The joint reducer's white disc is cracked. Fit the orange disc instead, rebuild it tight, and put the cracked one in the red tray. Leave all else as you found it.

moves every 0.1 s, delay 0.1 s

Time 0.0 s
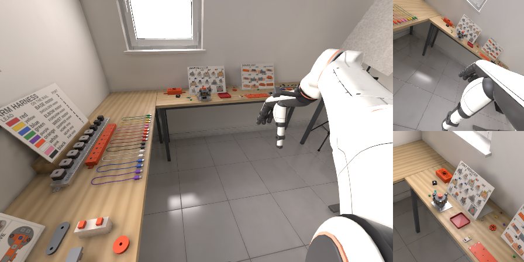C534 R572583373500600499496501600136t521485675i530648677m506649678r482650673l460647646e531536252

hold
B501500500
B504499500
R500500500 B509497501
B514495501
B518494501
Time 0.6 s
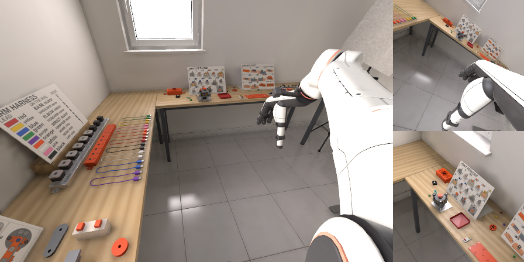C534 R572583374500600499496501600136t521485675i530648677m506649678r482650673l460647646e531536251

B523492502
B527491503
B531490503
B535489503
B540487503
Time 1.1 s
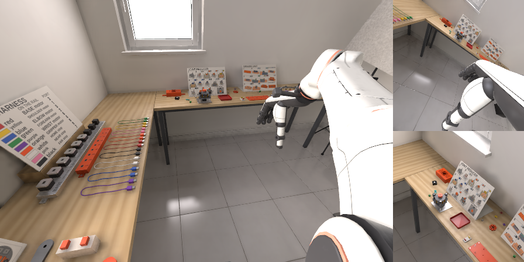C534 R572583374500600499496501600136t521485675i530648677m506649678r482650673l460647646e531536250

B543486503
B546485503
B549484504
B553482505
B557481505
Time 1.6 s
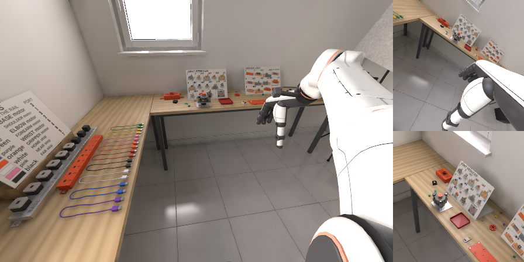C534 R572583374500600499496501600136t521485675i530648677m506649678r482650673l460647646e530536249

B558481504
B560481504
B564479505
B565479506
B565479506
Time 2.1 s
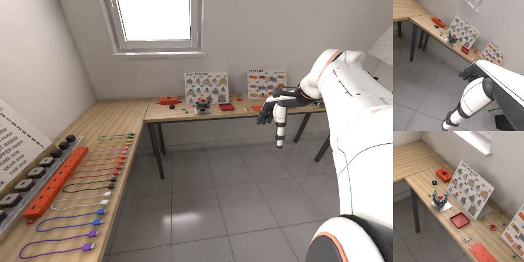C534 R572583373500600499496501600136t521485675i530648677m506649678r482650673l460647646e530536248

B568478505
B568478505
B569477506
B571476506
B571477505
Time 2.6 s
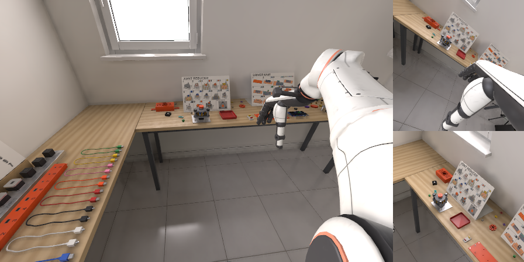C534 R572583374500600499496501600136t521485675i530648677m506649678r482650673l460647646e530536248

B569478505
B569478506
B569477506
B568478505
B567479505
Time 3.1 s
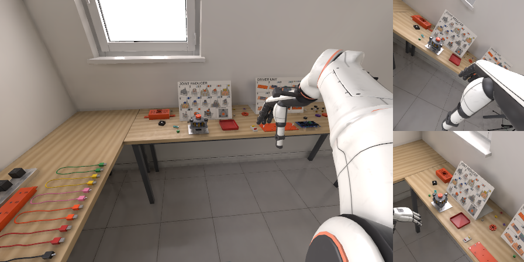C534 R572583373500600499496501600136t521485675i530648677m506649678r482650673l460647646e530536248

B565479506
B562479505
B562480505
B560481505
B557481505
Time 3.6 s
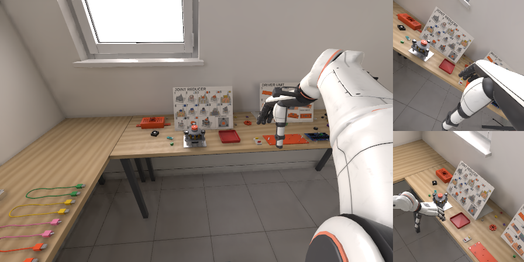C534 R572583374500600499496501600136t521485675i530648677m506649678r482650673l460647646e530536249

B552482504
B550483504
B547485504
B543486503
B539487503
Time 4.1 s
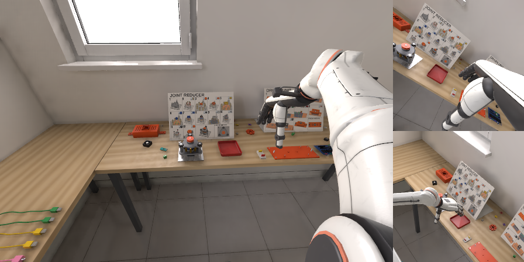C534 R572583373500600499496501600136t521485675i530648677m506649678r482650673l460647646e530536249

B535489503
B531490503
B527491502
B523492502
B519494501
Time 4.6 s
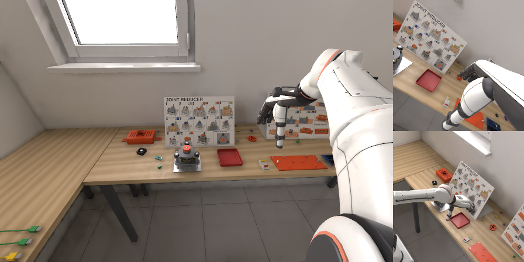C534 R572583373500600499496501600136t521485675i530648677m506649678r482650673l460647646e531536250

B515496501
B510497501
B505498501
hold
hold
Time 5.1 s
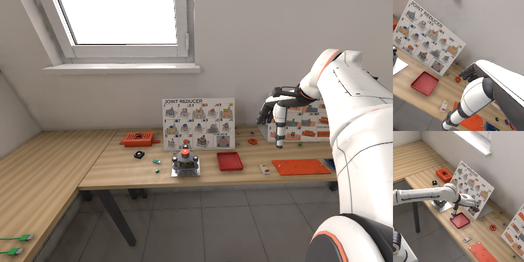C534 R572583373500600499496501600136t521485675i530648677m506649678r482650673l460647646e531536252

hold
Rr500499500
Ri502500500m501500500r500474501l501492504
Ri503500500m502500500r501432485l504456509
Ri503500500m503500500r503413443l509416484
Rr503441428l509420443
